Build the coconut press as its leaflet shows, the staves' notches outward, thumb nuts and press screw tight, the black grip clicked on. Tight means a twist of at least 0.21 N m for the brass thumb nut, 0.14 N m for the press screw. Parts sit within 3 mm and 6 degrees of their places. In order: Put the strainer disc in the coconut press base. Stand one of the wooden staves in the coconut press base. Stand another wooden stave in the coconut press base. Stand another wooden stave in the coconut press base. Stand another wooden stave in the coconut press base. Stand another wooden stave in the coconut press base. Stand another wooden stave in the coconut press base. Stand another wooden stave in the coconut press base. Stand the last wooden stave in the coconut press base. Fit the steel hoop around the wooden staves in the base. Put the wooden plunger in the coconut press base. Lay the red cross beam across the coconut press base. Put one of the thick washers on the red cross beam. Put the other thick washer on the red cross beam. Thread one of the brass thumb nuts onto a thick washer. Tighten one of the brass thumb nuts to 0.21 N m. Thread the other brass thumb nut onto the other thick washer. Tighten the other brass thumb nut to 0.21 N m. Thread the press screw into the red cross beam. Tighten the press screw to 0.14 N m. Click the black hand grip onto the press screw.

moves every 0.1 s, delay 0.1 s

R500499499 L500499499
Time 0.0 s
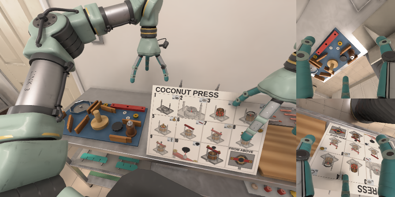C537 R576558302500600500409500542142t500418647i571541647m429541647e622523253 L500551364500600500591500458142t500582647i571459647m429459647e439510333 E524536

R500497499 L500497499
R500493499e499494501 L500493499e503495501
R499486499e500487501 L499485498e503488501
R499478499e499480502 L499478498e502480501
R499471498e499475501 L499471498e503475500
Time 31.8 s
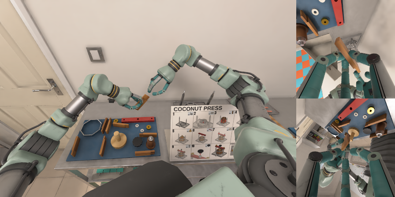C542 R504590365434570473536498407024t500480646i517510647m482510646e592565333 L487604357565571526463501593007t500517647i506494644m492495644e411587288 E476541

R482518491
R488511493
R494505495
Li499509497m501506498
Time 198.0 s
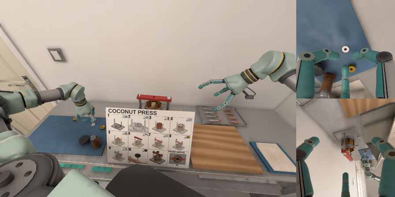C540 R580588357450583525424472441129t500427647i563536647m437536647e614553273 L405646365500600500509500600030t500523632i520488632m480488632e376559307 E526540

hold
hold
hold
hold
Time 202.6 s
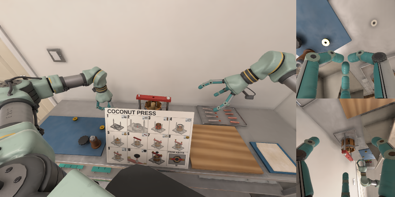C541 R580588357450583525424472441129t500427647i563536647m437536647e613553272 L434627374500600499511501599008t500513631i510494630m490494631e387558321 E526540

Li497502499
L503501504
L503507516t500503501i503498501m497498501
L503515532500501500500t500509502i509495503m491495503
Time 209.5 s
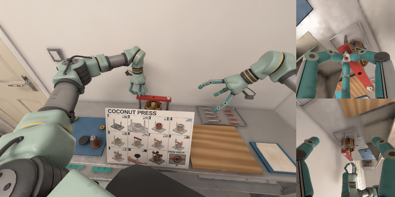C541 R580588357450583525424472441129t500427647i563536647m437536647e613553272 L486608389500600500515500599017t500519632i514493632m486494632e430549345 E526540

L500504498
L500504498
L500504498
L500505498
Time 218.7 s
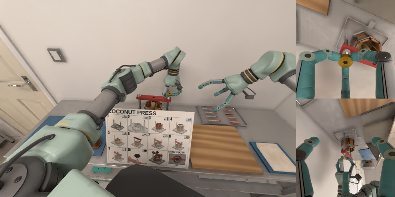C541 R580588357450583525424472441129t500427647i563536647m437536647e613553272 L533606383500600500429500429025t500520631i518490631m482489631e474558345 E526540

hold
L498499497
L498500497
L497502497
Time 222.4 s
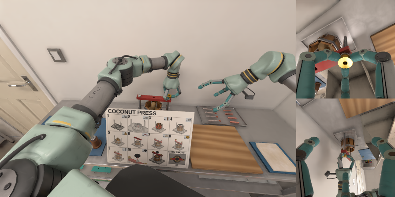C540 R580588357450583525424472441129t500427647i563536647m437536647e613553273 L533611383500600500596500471025t500519631i518489631m482489631e473546345 E526540

L500500498500572500500
L500500498500571500500
L499500498500570500500
L499499498500563500500
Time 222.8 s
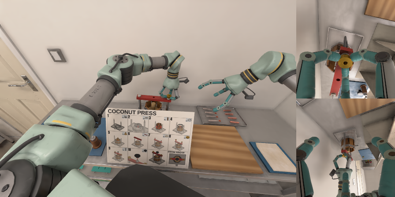C540 R580588357450583525424472441129t500427647i563536647m437536647e613553273 L533611383500600500541500409025t500520631i518489631m482489631e473544345 E526540

L500499498500553500500
L500499498500534500500
L500499498500517500500
hold
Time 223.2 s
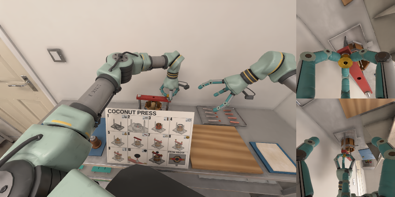C541 R580588357450583525424472441129t500427647i563536647m437536647e613553272 L532611382500600500484500401025t500520631i518489631m482489631e473543344 E526540

hold
hold
L499498498
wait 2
L500499498
L499498498
hold
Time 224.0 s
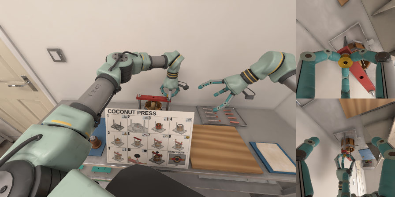C541 R580588357450583525424472441129t500427647i563536647m437536647e613553272 L532611382500600500482500402025t500520631i518489631m482489631e472543344 E526540

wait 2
L500500498500499500500t500497498i495503497m507503497
L500500498500496500500t500499499i498501499m502501499
L500500499500484500500t500501500i501500500m499500500
L500500499500469500500t500502500i502499500m498499500
L499500500500452500500t500503500i503498500m497499500
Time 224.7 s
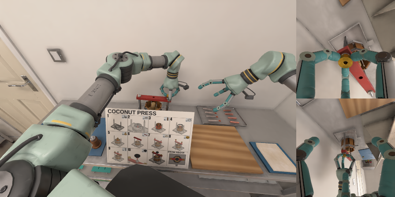C541 R580588357450583525424472441129t500427647i563536647m437536647e613553272 L532611383500600500498500400028t500522631i519489631m481488631e473544344 E526540

L498499499500439500500m498499500
L498498499500432500500t500502500
L498497498500430500500
L498497498500429500500t500502501i501500501m499500501
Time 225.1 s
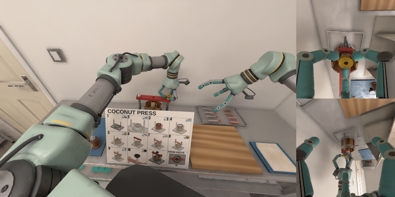C541 R580588357450583525424472441129t500427647i563536647m437536647e613553272 L532611383500600500560500420033t500524631i521487631m479487631e472545344 E526540

L498498498500429500500
L498499498500429501500
L499499498500429501500t500501501
L500498498500429500500i501499500m499500500
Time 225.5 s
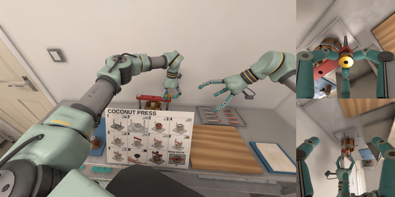C541 R580588357450583525424472441129t500427647i563536647m437536647e613553272 L532611383500600500600500492035t500526632i522487632m478487632e472546345 E526540

L500498498501429500500e504511500
L499498498501429500500
L499498498500429500500
L499498498500429500500
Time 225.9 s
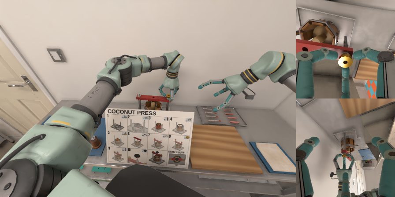C541 R580588357450583525424472441129t500427647i563536647m437536647e613553272 L532610382500600500571500570037t500527633i523486632m477487632e471548345 E526540

L500498498500429500500
L500499498500429500500
L500499497500429500500
L500499498500429500500
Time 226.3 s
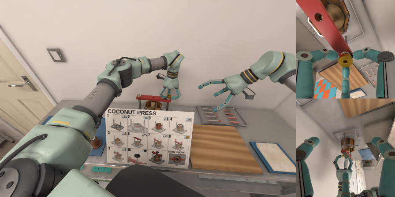C541 R580588357450583525424472441129t500427647i563536647m437536647e613553272 L532610382500600500483500599037t500527633i523486632m477487632e471550345 E526540

L500498498500429500500
L500498498500429500500
L500498498500429500500
L499499499500429500500
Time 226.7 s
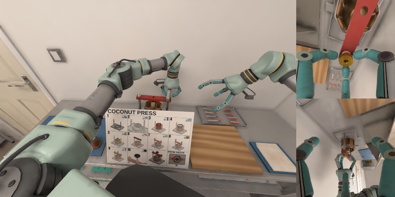C541 R580588357450583525424472441129t500427647i563536647m437536647e613553272 L533610382500600500420500561037t500527633i523486632m477487632e472553345 E526540

L499499499500429500500
Re496500505 L499499499500429500500e507513498
L499499499500431500500
L498499499500438500500
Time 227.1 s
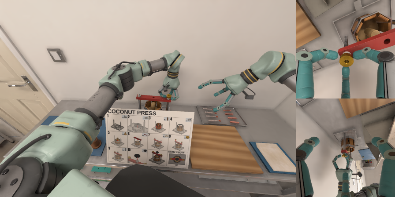C541 R580588357450583525424472441129t500427647i563536647m437536647e613553272 L533610383500600500402500480037t500527633i523486632m477487632e472556345 E526540

L498499499500448500500
L498498498500467500500
L499498498500484500500
hold
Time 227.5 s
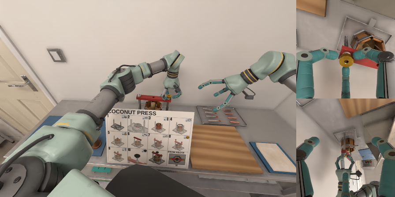C541 R580588357450583525424472441129t500427647i563536647m437536647e613553272 L533610383500600500429500429037t500527633i523486632m477487632e472558345 E526540

hold
hold
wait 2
L497499499
hold
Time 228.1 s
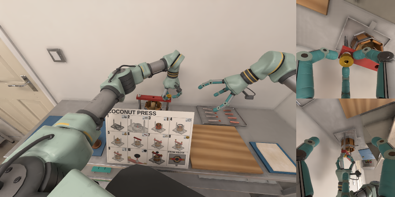C541 R580588357450583525424472441129t500427647i563536647m437536647e613553272 L532610383500600500430500429037t500527633i523486632m477487632e472558345 E526540

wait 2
L499499498
hold
Lt500495500i497502500m503502500
L499499498500501500500t500494500i496503500m504502500
L499499498500504500500m504502500
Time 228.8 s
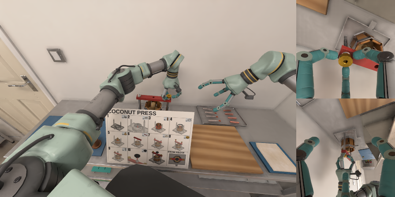C541 R580588357450583525424472441129t500427647i563536647m437536647e613553272 L532610383500600500430500429033t500524633i522487632m478488632e472558345 E526540

L499499498500516500500t500501499i496502500m504502500
L500499498501531500500i499500500m504502500
L500498498501548500500t500499498i497502498m503501498
L500498497500561500500t500495498i494504496m506502496
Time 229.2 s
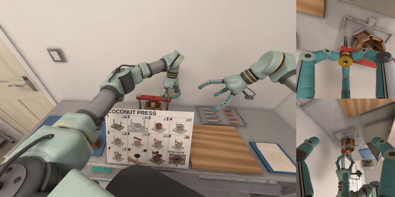C541 R580588357450583525424472441129t500427647i563536647m437536647e613553272 L532610383500600500415500447028t500523632i519488633m481490633e472557345 E526540

L499498497500568500500t500496499i496503497m504501497
L499498497500571500500i495504497m505502497
L499498497500572499500t500496499i494504497m506503497
L499498497500572500500t500496498i493505496m508503496
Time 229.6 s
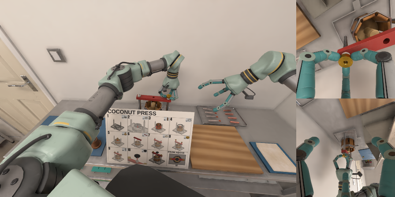C541 R580588357450583525424472441129t500427647i563536647m437536647e613553272 L532610382500600500406500535026t500522632i518489632m481491632e471554345 E526540

L499498497500572500500t500495497i493505495m509503495
L498498498500571500500t500494496i492506495m510504494
L498498498500571500500t500493496
L498498497500571500500
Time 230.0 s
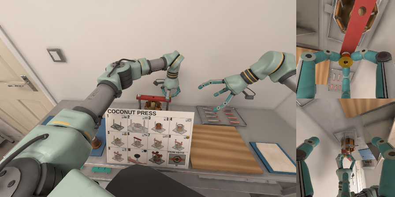C541 R580588357450583525424472441129t500427647i563536647m437536647e613553272 L532610382500600500455500590025t500521631i517489632m482491632e471550345 E526540

L498498498500572500500t500494497m510504494e506497498
L498498498500572500500
L498498498500572500500
L498498498500571500500
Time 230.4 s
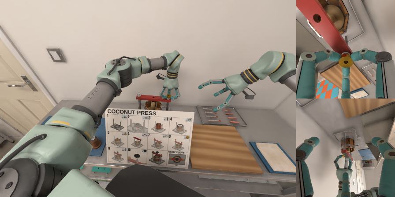C541 R580588356450583525424472441129t500427647i563536647m437536647e613553272 L532610382500600500549501587025t500521631i517489632m482491631e471548345 E526540

L498498498500571500500
L498498499500572500500
L498498499500572499500
L498498499500572499500
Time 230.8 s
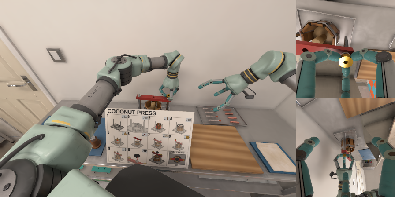C541 R580588357450583525424472441129t500427647i563536647m437536647e613553272 L532610382499600500595501530025t500521631i518490632m482491631e472546345 E526540

L498498499500571499500i491504495m509504495
L499498499500571500500
L499498499500571500500
L499498499500572500500
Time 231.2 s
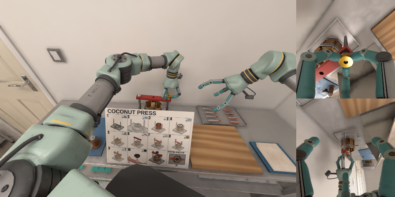C541 R580588357450583525424472441129t500427647i563536647m437536647e613553272 L532610382500600500585500448025t500521631i517489632m482491631e472544344 E526540

L499498499500572500500
L499498499500571500500
L499498499500563500500
L499498499500552500500
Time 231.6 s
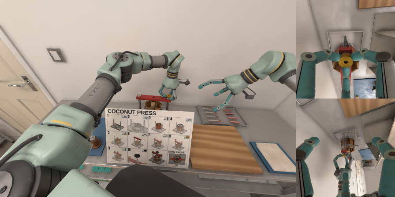C541 R580588357450583525424472441129t500427647i563536647m437536647e613553272 L532610383499600500507500400025t500521632i517489632m482491632e473542344 E526540

L499498499500533499500
L498498499500517499500i493504496m508503496
Li492504495m509504495
Lt500493496i491505495
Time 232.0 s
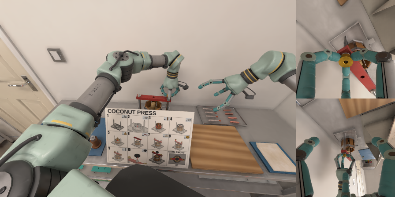C541 R580588357450583525424472441129t500427647i563536647m437536647e613553272 L532610383500600500477500403025t500521632i517489632m482491632e472542344 E526540

hold
Lt500495497i493504496m507503496
L499498499501498500500t500498499i498501499m503501499
L499498499501495500500t500501500i501500500m499500500
L498498499500483501500t500502500i502499500m498499500
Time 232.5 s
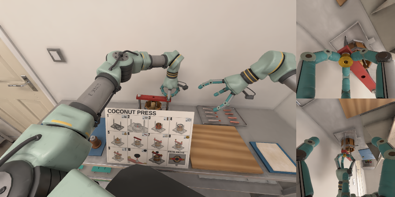C541 R580588357450583525424472441129t500427647i563536647m437536647e613553272 L532610383500600500478500402026t500522632i518489632m482491632e472542344 E526540

L498498498500469501500t500503500i502498500m497498500
L498499498500451500500t500503500i502498500e505509501
L498499498500439500500
L498500498500432500500t500501500i502499500m498499500
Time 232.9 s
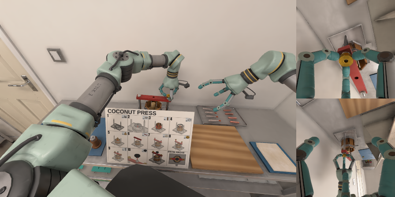C541 R580588357450583525424472441129t500427647i563536647m437536647e613553272 L532610383500600501519501402033t500526632i520487632m479489632e472543344 E526540

L498499497500429500500m499498500
L499499497500429500500i502500500
L499499497500428500500
L499500498500428500500
